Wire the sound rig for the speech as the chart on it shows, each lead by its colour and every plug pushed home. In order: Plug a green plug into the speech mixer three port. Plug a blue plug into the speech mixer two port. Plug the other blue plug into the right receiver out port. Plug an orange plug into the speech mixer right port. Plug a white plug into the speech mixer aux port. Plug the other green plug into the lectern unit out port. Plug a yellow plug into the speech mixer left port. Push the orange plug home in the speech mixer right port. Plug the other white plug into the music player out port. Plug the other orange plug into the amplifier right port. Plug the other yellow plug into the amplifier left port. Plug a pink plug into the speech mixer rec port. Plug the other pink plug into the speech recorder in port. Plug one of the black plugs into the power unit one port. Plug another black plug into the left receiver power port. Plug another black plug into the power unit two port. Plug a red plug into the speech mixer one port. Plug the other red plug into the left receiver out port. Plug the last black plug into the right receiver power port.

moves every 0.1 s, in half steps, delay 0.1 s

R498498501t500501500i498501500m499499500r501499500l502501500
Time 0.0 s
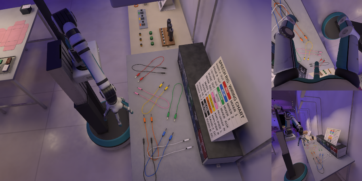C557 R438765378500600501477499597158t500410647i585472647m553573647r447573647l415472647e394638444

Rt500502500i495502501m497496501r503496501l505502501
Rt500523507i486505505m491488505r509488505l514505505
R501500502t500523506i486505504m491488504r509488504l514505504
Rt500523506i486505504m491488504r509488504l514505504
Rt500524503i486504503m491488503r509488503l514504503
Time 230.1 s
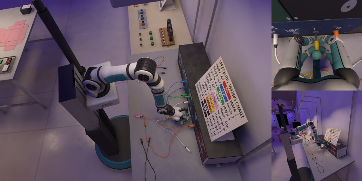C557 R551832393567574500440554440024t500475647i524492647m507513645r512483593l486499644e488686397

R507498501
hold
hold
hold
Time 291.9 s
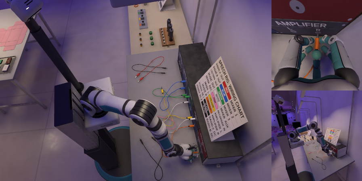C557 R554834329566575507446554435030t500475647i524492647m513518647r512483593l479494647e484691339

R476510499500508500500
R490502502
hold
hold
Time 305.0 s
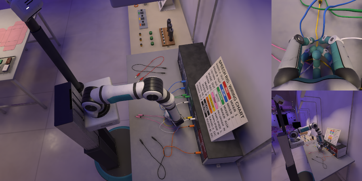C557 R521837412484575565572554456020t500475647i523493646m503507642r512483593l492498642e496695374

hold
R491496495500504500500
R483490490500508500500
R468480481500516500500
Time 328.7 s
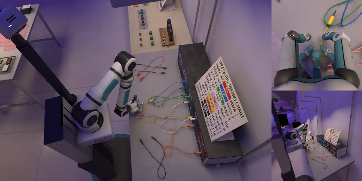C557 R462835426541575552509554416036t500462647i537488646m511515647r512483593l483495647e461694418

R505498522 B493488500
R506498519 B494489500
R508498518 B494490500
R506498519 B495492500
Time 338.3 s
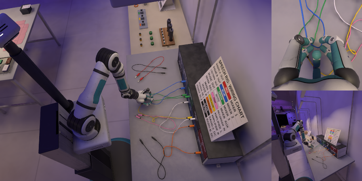C557 R483826432565574517458554427027t500475647i524492646m511515647r512483593l482494647e438678413

R435500490500472500500
R455504491501480502500
R478502494501488502500
R494500496
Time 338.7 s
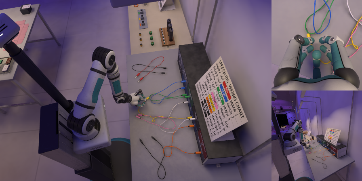C557 R472827431561575527469553421027t500475647i524492646m511515647r512483593l482494647e435678415

hold
hold
R491498499502484499500
R480498504502468499500
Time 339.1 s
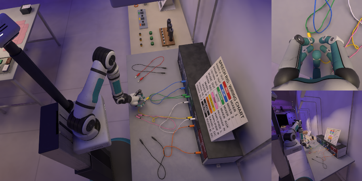C557 R471827431559575531474554420027t500475647i524492646m511515647r512483593l482494647e436679415

R472498505500468500500
R470498506500476500500
R479498502
R491498499500496500500
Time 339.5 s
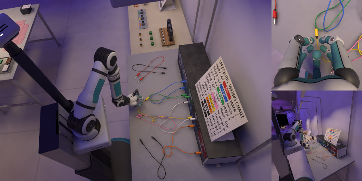C557 R466827433553575540488554416027t500475647i524492646m511515647r512483593l482494647e437679414

hold
hold
R514504507502498499500
R529510518502496499500
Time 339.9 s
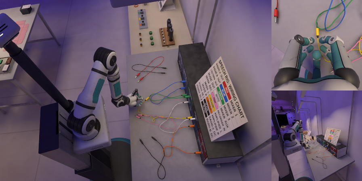C557 R467827434553574541490554416027t500475647i524492646m511515647r512483593l482494647e438680414

R547520528500496500500
R553526534500496500500
R542530528500496500500
R526530515500496500500
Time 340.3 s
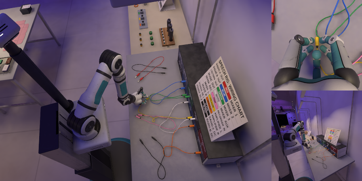C557 R477833441551574543492554416027t500475647i524492646m511515647r512483593l482494647e445685413

R513528505500494500500
R504524500
R501520497
R499514498
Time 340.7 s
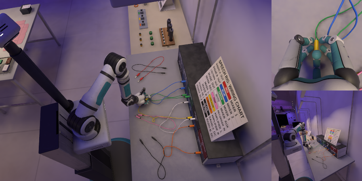C557 R479839442550575544494554416027t500475647i524492646m511515647r512483593l482494647e448691414

R497508499
R497508499500498500500m499502501
Rm498505501l495503501
Rm496508502l492505503
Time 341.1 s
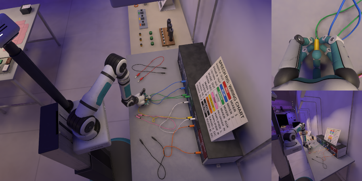C557 R479840442550574544495554416026t500475647i524492646m512511646r512483593l486492645e448692414

Rm496511502l489507503
R499504498m496512504l488507504
Rm491499500l504508500
Rm491493495l509506495
Rm491494495l509506495
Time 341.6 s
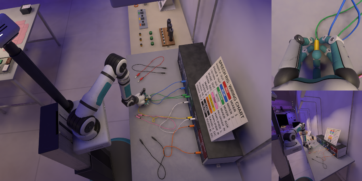C557 R479840442550574545495554416025t500476647i524492646m510512646r512483593l486495646e448692414

Rm494499497l504505497
Rm494501498l501506498
Rm494502499l501506499
Rl500506499
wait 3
R498500496
R498498496
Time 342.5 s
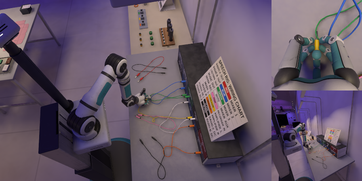C557 R479840442550574545495554416024t500476647i524492646m509510645r512483593l488495644e448692414

R497494497
R497488497
R497478497m495498498l503504498
R493468494m495495497l506503497
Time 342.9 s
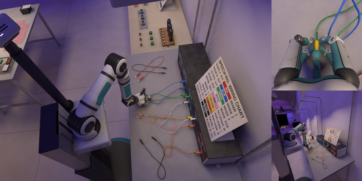C557 R479838442550575544495554416025t500476647i524492646m507514645r512483593l485498645e448690413

R478464472m494495497l507503497
R465466447500502500500
R474470422500506500500m493495496l508504496
R495476405502508499500m493494496l508505496
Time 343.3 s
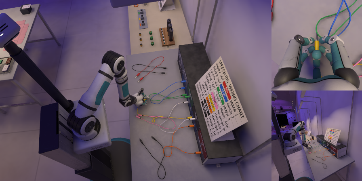C557 R474831434550575544494553416024t500476647i524492646m507513646r512483593l485498646e447683410

R516478398502512499500
R525478399500516500500
R531478403500518500500
R533482404500520500500
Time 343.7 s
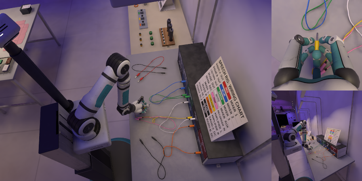C557 R478826412554574539485554417024t500476647i524492646m506513646r512483593l485498646e459680398

R536486405500520500500
R541490407500520500500
R548492408499520498500
R555492408499520498500
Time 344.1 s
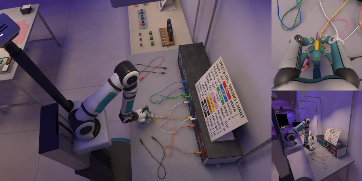C557 R487824391559575530473554420024t500476647i524492646m506513646r512483593l485498646e470678379

R555496410500520500500
R556498411500520500500
R560496414500520500500
R563494417498520501500
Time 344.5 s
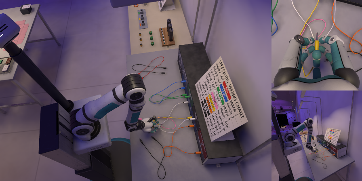C557 R498823374563574522463554425024t500476647i524492646m506513646r512483593l485498646e475677363

R567494422497520499500
R573494426499520498500
R579492435500520500500
R585494445500518500500
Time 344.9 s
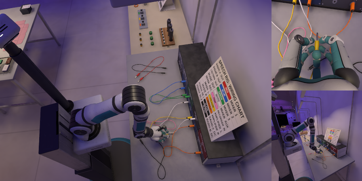C557 R516822354566574511451554432024t500476647i524492646m506513646r512483593l485498646e476674346

R591512464500514500500
R593530483500510500500
R588538493
R578538500
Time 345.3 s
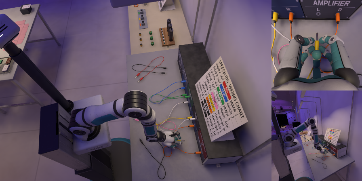C557 R537827347566575505444554437024t500476647i524492646m506513646r512483593l485498646e480681344

R562526502500502500500
R545510503
R522500502
hold
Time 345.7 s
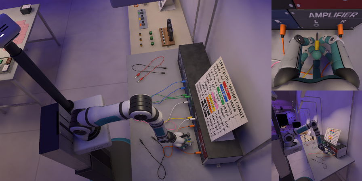C557 R549832348566575505444554437024t500476647i524492646m506513646r512483593l485498646e482687344

R497498499
hold
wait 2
R498498501
hold
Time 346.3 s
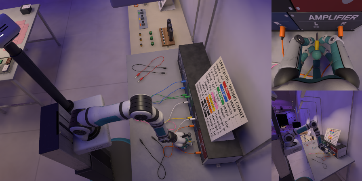C557 R549832348566575505444554437024t500476647i524492646m506513646r512483593l485498646e482687345

hold
hold
R509496501500496500500
R520494500500494500500
R518494501500496500500
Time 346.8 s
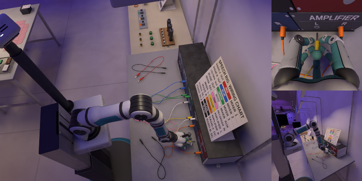C557 R551831348566575506445554436024t500476647i524492646m506513646r512483593l485498646e482687344

R512496502
R506498500
R506498500
R506498500
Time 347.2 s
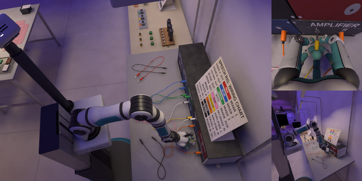C557 R554831349566575506445554436024t500476647i524492646m506513646r512483593l485498646e482687344

R506498500
R506498500
hold
hold
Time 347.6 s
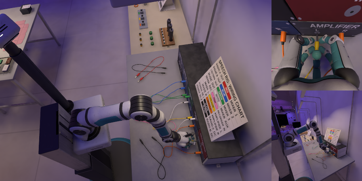C557 R554831349566575506445553436025t500476647i524492646m505515646r512483593l484500646e482688344

R497498499
R490496498
R486498497
R484498498m493494496l508505496
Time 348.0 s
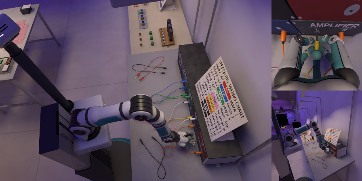C557 R553831348566575506445554436024t500476647i524492646m506514646r512483593l485498646e482687344

R488498498
hold
R497498499
hold
R499498498499498498500
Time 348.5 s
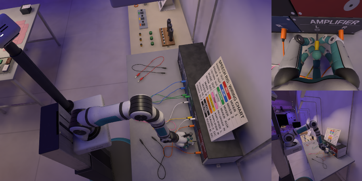C557 R552831348566575506445554436025t500476647i524492646m506514647r512483593l485499647e482687344

R500496500500498496500
R503494501501500493500
R504496500500500494500
R508498499
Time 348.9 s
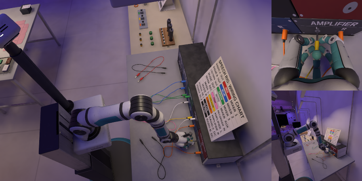C557 R553830348569572507448556435025t500476647i524492646m506514647r512483593l485499647e482688344

R508498499
R506498500
R506498500
R506498500
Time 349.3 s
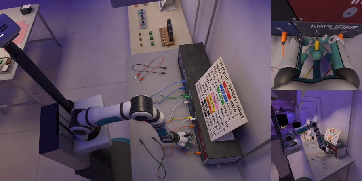C557 R555830349569572507448556435025t500476647i524492646m506514647r512483593l485499647e483688344

hold
hold
hold
R504498500
R509498501
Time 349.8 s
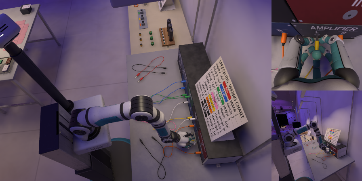C557 R556830349569572507448556435025t500476647i524492646m506514647r512483593l485499647e483688344

R509498501
R509496501
hold
R504496500
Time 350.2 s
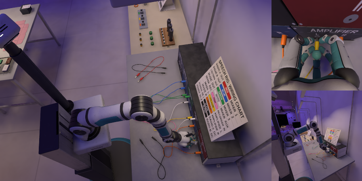C557 R557830349569572507448556435025t500476647i524492646m505515647r512483593l484500647e483689344

hold
hold
Rm504505500l494498500
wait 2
Rm505505500l494497500
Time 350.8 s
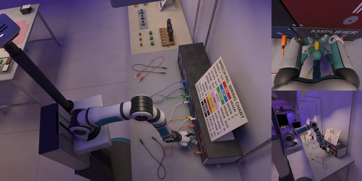C557 R558830349569572507448556435028t500476647i524492646m507519647r512483593l480499647e483689344

Rm504501500l498496500
Rm504499500l500496500
Rm503497500
Rl501498500
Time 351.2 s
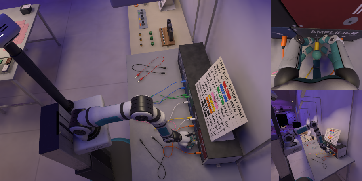C557 R558830349569572507448556435030t500475647i524492646m512520647r512483593l478494647e483689344

hold
hold
R485506500501502502500
R470514500500504504500
R465518499500504504500
